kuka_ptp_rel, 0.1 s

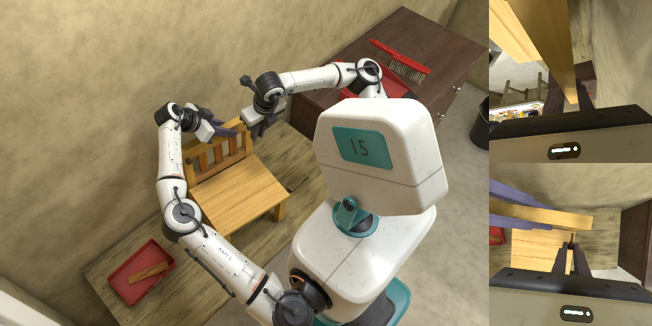R joints 108 30 -85 97 -84 100 -102, 486 -127 346, 19 -4 -98, -21 -98 0, 15. L joints 104 9 -100 49 -34 74 -68, 559 -78 353, -15 -69 -71, 98 -20 0, 26. Torso joints 318. Base. Camera -40 453 1321, 40 -40 -82, -72 -70 -1

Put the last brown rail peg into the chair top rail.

R: PTP_REL {A1 -0.19, A2 0.43, A3 0.00, A4 0.12, A5 -0.42, A6 -0.37, A7 -0.58}
R: GRIP(0.0)
L: GRIP(0.0)
